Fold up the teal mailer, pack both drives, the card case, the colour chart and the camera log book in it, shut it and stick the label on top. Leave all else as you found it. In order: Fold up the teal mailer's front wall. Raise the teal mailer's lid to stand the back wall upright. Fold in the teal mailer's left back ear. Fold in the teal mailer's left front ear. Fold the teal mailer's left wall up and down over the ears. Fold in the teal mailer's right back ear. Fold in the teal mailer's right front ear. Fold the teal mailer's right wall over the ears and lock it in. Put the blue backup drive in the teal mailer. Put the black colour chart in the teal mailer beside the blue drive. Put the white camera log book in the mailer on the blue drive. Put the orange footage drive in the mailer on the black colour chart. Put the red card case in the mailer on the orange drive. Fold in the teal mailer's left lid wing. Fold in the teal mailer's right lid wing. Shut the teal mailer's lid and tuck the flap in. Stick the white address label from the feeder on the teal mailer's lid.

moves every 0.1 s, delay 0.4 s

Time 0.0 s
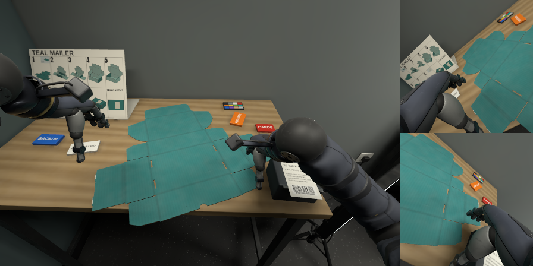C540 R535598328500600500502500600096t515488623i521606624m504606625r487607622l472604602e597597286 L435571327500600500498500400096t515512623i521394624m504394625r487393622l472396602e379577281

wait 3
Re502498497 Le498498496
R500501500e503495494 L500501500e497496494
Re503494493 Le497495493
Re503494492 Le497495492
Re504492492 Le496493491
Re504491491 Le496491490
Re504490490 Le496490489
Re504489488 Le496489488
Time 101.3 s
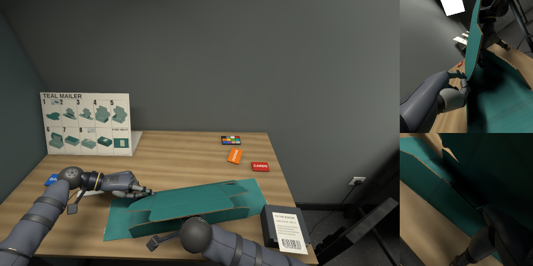C540 R489660313507600498475503597096t515487623i521606624m504607625r487607622l472604602e567628266 L441651338541591507411542484000t532422594i530390621m505460564r490462559l478463554e392616257

L496498520500501500500i499502500
L496498523i499501500
L495499528500502501500
L495501531499503501500i499499500
L491503524499504502500
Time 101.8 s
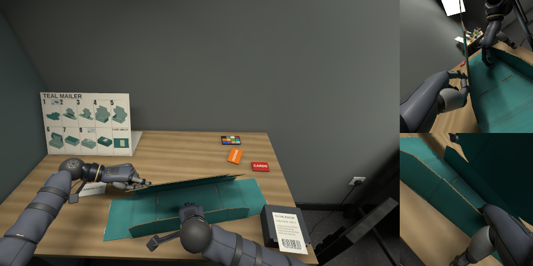C540 R489660313507600498475503597096t515487623i521606624m504607625r487607622l472604602e567628266 L439648345541591507411542484000t532422594i530391622m505460564r490462559l478463554e394614264

L487506514500504504500
L480511506500503505500i500499500
L476514502499502505500
L477516500499502505500
L482516500499502505500
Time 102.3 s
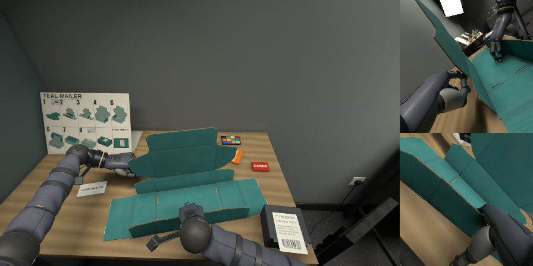C540 R488660313507600498475503597096t515487623i521606624m504606625r487607622l472604602e567628266 L437648357541591504409541488000t532422594i529391622m505460564r490462559l478463554e399608279

L487516499500502505500
Rm502504500 L490516499500502504500
L491514499499502503500
L493512500499502503500
L495512500500502503500
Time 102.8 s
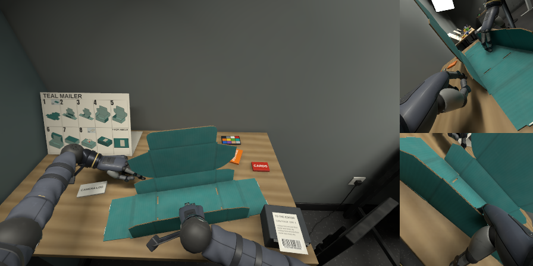C540 R489660313507600498475503597096t515487623i521606624m504606625r487607622l472604602e567628266 L426654358533594502406533493000t532422594i529390622m505460564r490462559l478463554e400604284

L496511500500501502500
L498507501
L499504501
hold
Rm502503501
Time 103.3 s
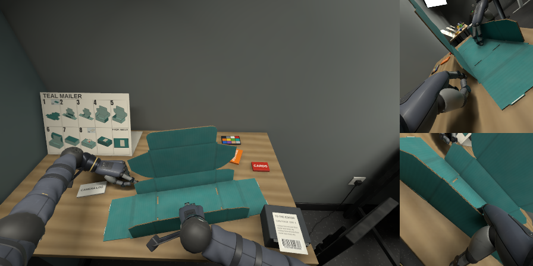C540 R489660313507600498475504597096t515487623i521606624m504607625r487607622l472604602e567628266 L421661356527596501404527496000t532422594i529390622m505460564r490462559l478463554e401603286

hold
L500501500
Rm502503502 L501500497
L502499494
L503499493500499500500
L503500492
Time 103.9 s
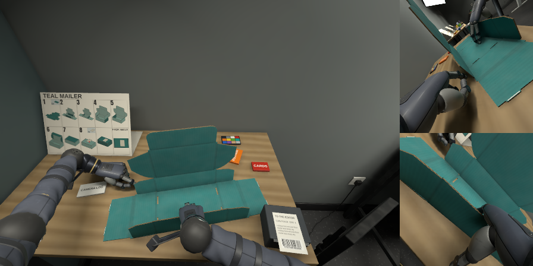C540 R489660313507600498475504597096t515487623i521606624m504607625r487607622l472604602e567628266 L421662356526597501404526496000t532422594i529390622m505460564r490462559l478463554e401603286

L503500491499499500500
L503500490499498500500i500499499
L503500489500498500500
L505500487500497500500i501499499e488505479
L506500486500496499500i501500500
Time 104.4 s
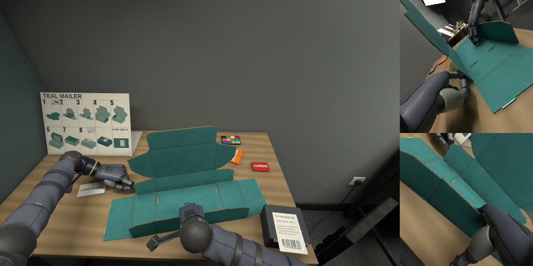C540 R488660313507600498475503597096t515487623i521606624m504606626r487607622l472604602e567628266 L422661352526597501403526495000t532422594i529390622m505460564r490462559l478463554e397607280

Rm501504500 L509501485500495499500
L511501485500494500500
L514501485499492500500i502499500
Rm502504500 L515501486499491500500
L517501488500491500500
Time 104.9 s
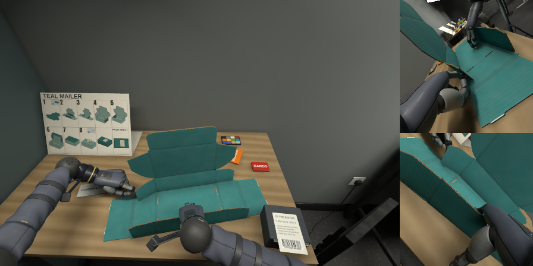C540 R489660313507600498475503597096t515487623i521606624m504606626r487607622l472604602e567628266 L425661345525597502404525490000t532422594i528390621m505460564r490462559l478463554e392610269

Rm502504501 L518501490500490499500i501499499
L519501493500489499500i501499499
L518501496500489500500
L518501498500489500500
L517502499500489500500
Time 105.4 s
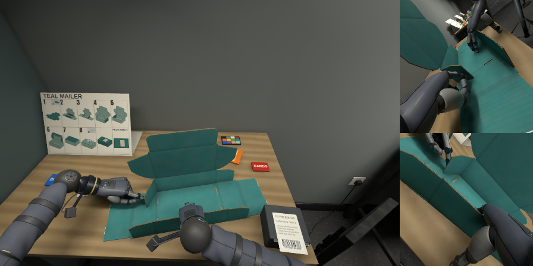C540 R489661313507600498475504597096t515487623i521606624m504607625r487607622l472604602e567628266 L432661337524597506406525476000t532422594i529390622m505460564r490462559l478463554e388614255

L516502500500490500500
L514501501500491500500i499498500
L512501503500492500500
L511501505500493500500
L510502505500494500500i500498499
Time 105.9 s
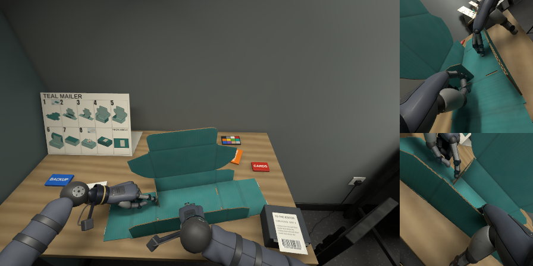C540 R489661313507600498475504597096t515487623i521606624m504607625r487607622l472604602e567628266 L442661334523597511413525457000t532422594i530391621m505460564r490462559l478463554e388616246

Rm502503501 L509501506500495499500
L507502506500496500500
L506502506500496500500i500498499
L504502504
Li500499499
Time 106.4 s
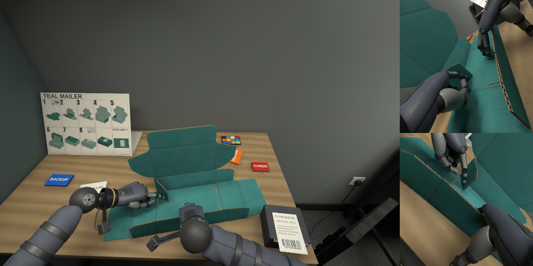C540 R489661313507600498475504597096t515487623i521606624m504607625r487607622l472604602e567628266 L448661335521597515421525445000t532422594i529390622m505460564r490462559l478463554e390619243

hold
hold
hold
L495501499499502500500i500499500
Rm502503502 L490501496499505500500
L487501495500507500500i500499500
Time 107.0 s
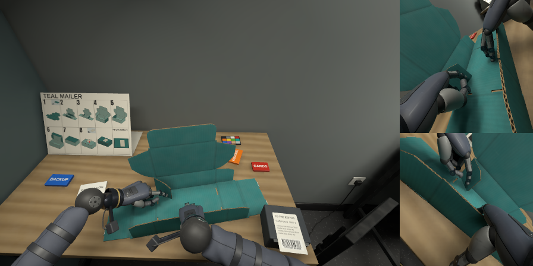C540 R489661313507600498475503597096t515487623i521606624m504607625r487607622l472604602e567628266 L451661336520597516424526441000t532422594i529391621m505460564r490462559l478463554e393621243

L485501496500507500500i500499500
L481501498499507500500
L477500499499507500500
Rm502503500 L475500498500506500500i500501500
L474501494500505500500
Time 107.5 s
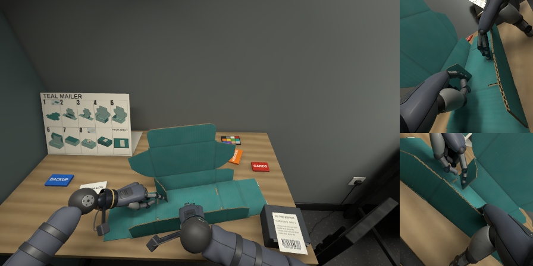C540 R488660313507600498475503597096t515487623i521606624m504606626r487607622l472604602e567628266 L447661333522597514419526447000t532422594i529390621m505460564r490462559l478463554e390619243

L473502486
L473501478499502500500
L476501471499502500500
L479501469
L482502468
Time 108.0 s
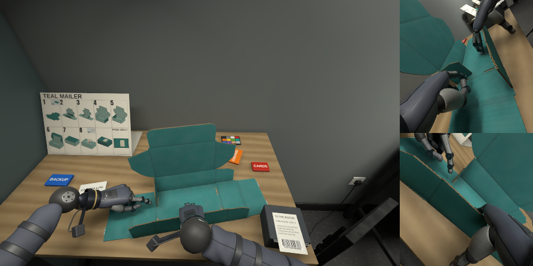C540 R488661313507600498475503597096t515487623i521606624m504606625r487607622l472604602e567628266 L435660330523597512414526456000t532422594i529390621m505460564r490462559l478463554e384614241

L485503468
L491504469e493485471
L497504472
L504504477499498500500
L509504482500497500500
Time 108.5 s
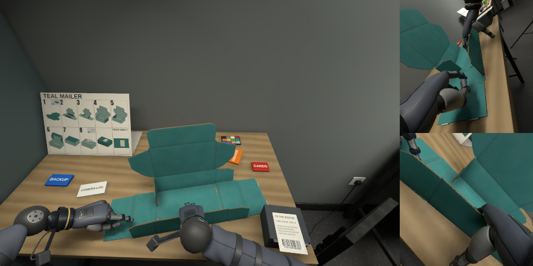C540 R489661313507600498475503597096t515487623i521606624m504607625r487607622l472604602e567628266 L423660313523597511413526457000t532422594i529390621m505460564r490462559l478463554e377607227

L512504491500498500500
L514503500
L515502506
L514502508
L509502505
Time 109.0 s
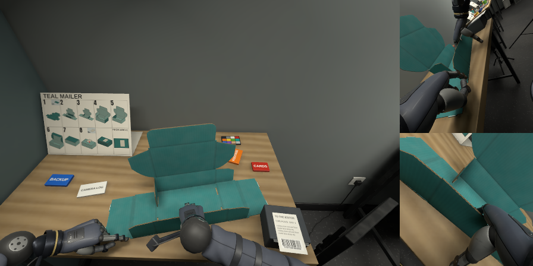C540 R489661313507600498475503597096t515487623i521606624m504607625r487607622l472604602e567628266 L424662299523597512414526455000t532422594i529390621m505460564r490462559l478463554e376601213

hold
hold
hold
L499501505
L498501508
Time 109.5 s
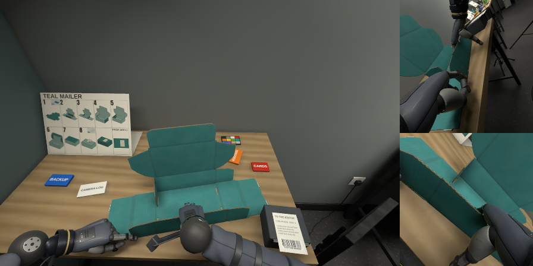C540 R488661313507600498475503597096t515487623i521606624m504607625r487607622l472604602e567628266 L430662301523597512415526455000t532422594i529390621m505460564r490462559l478463554e377603214

L498501510
L499501511
L500501511
L500501512
L500502513
L500502515
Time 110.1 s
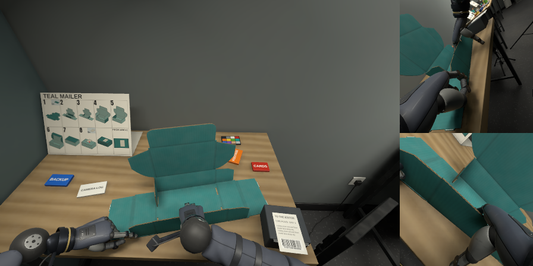C540 R489661313507600498475503597096t515487623i521606624m504607625r487607622l472604602e567628266 L430662303523597512415526455000t532422594i529390621m505460564r490462559l478463554e377604216

Rm501502501 L500502516
L501502517
L504502518500501500500i498499500
L507502519500502500500
L510502518499502500500
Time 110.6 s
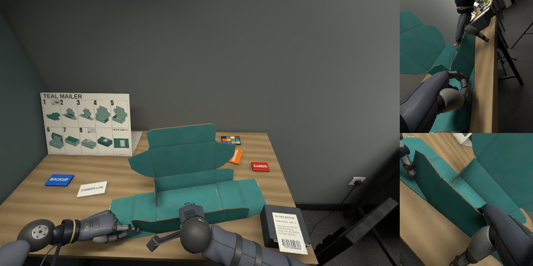C540 R489661313507600498475503597096t515487623i521606624m504607625r487607622l472604602e567628266 L430663309523597512415526455000t532422594i530391621m505460564r490462559l478463554e378607221

L512501516499502500500
L514501515i499499500
L516501514500501500500
L517502512500501500500
L517502509500501500500
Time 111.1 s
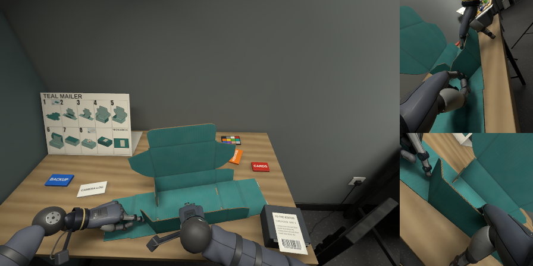C540 R489661313507600498475503597096t515487623i521606624m504607625r487607622l472604602e567628266 L433663317523597511413526457000t532422594i529390621m505460564r490462559l478463554e381610230

L516501506500501500500
Rm502502501 L516501504i501498499
L515501502500501500500
Rm502501502 L513500501500502500500
L511500500
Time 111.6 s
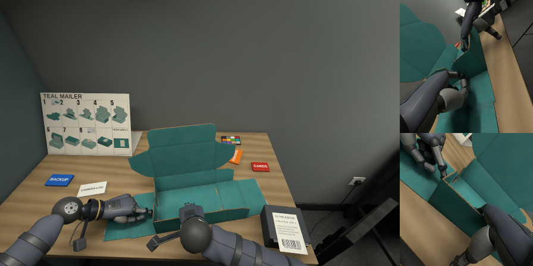C540 R488661313507600498475503597096t515487623i521606624m504607625r487607622l472604602e567628266 L442663323523597510412526459000t532422594i528391622m505460564r490462559l478463554e385614237

L510501500500501500500
L509501499500501500500
Rm502502501 L508500499499502500500
L507501498i501499499
L506501499500501500500
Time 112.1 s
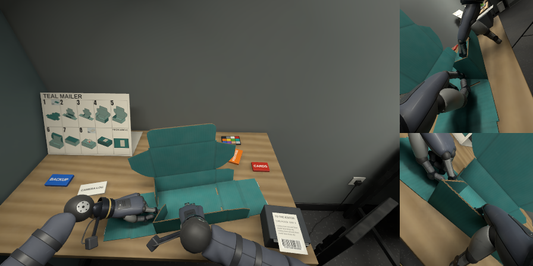C540 R488661313507600498475503597096t515487623i521606624m504606625r487607622l472604602e567628266 L449663323523597510411525462000t532422594i528390621m505460564r490462559l478463554e387617239

hold
L501501501
Li501499500
hold
hold
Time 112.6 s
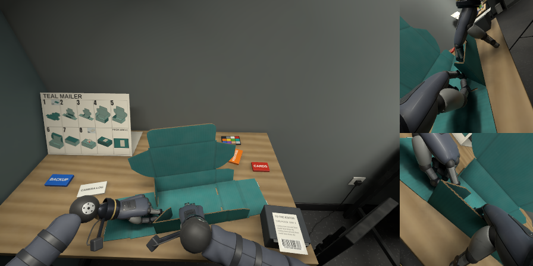C540 R488661313507600498475503597096t515487623i521606624m504606625r487607622l472604602e567628266 L453663321523597509410525463000t532422594i528390621m505460564r490462559l478463554e388617239

L497502503i502499500
L494502504
L491501506
L489501506
L487502505
L486502504
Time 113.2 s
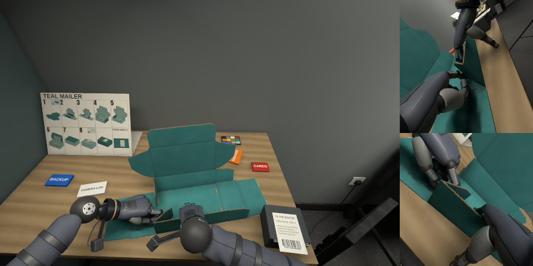C540 R488661313507600498475503597096t515487623i521606624m504606625r487607622l472604602e567628266 L453663321523597510410525464000t532422594i529390621m505460564r490462559l478463554e388617239

L486502503i500499500
Rm502502500 L486501503i499500500
L485501501
L484501498i499501500
R501510500 L482500496
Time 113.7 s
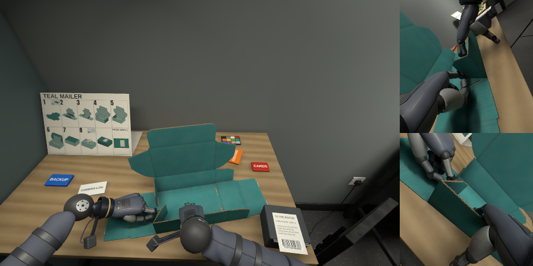C540 R488661313507600498475503597096t515487623i521606624m504606625r487607622l472604602e567628266 L447663323523597510410525464000t532422594i530390621m505460564r490462559l478463554e386616240

R501508500m502502502 L479499495
R502505500495499499500 L475497493499500501500
R502501500495499500500 L472496492
R501499500m501502501 L470496491499500501500
R500497500497500500500 L469497489499500502500
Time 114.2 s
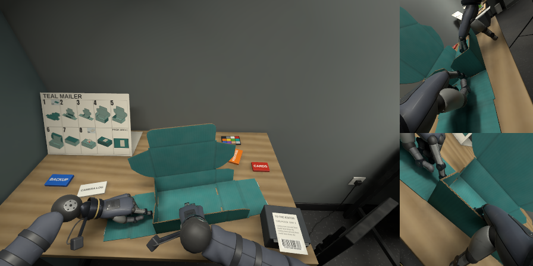C540 R489661313507600498475504597096t515487623i521606624m504607624r487607622l472604602e567628266 L439663322523597510410525464000t532422594i529390621m505460564r490462559l478463554e383613237

R500496500499500501500m500501500 L467497488
R500496500500500502500m499499499 L465497487499500502500
R502497501501500502500m499498499 L463498486
R503497503501500502500 L462498487499500502500
R504497504502500502500 L463498487499500502500
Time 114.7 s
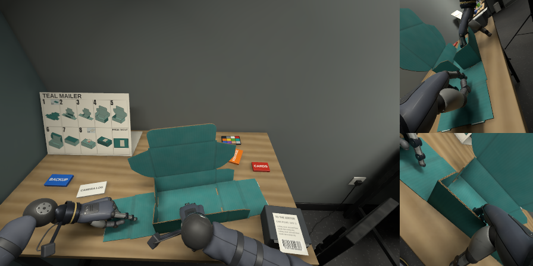C540 R489659312507600495475507596096t515487623i521606624m506608626r487607622l472604602e567628265 L424661316521597509410523463000t532422594i529390621m505460564r490462559l478463554e377606230

R504497505502500502500m499500500 L465498488499501502500
R503498505502500502500 L469499489499501502500
R503498505502500502500 L474499491499500502500e494489497
R503498504502500502500 L482499494
R502499503 L488499496499500501500
